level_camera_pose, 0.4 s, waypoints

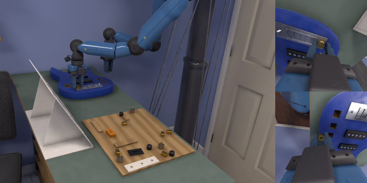R -143 542 1569, 0 100 0, -66 0 -75, 24. L -296 581 1383, 0 100 0, -77 0 -64, 33. Base. Camera 652, 3 40 92, 100 -7 0
R464635642500600500434500425024 L426645596500600500423500436033 B500500500

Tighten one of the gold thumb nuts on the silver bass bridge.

R464635642500600500434500425009 L426645596500600500435500424009
